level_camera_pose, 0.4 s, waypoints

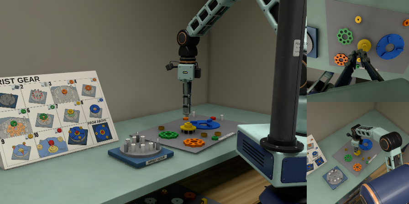R 134 272 1228, 0 100 0, 29 0 96, 13. Base. Camera 386, 0 19 98, 100 0 0
R534568557500600500529500596013 B500500500

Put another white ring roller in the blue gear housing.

R511568532500600500569500573009
